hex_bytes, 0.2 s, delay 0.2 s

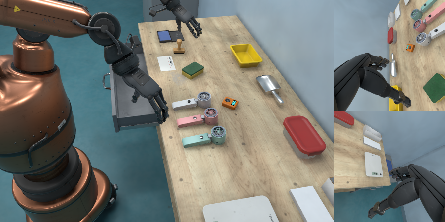R -38 488 489, 0 100 0, 82 0 -57, 81, tips 13 -10 103, 18 89 104, 3 89 105, -11 90 102. L 97 597 1054, 31 94 13, -69 13 71, 81, tips 13 10 103, 18 -89 104, 3 -89 105, -11 -90 102. Camera 989, 1 72 70, 100 -1 0

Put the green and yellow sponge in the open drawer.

8008008008008008000008008008008008008008008008008008008007FA80A7FD800800800000800800800800800800800800800800800800
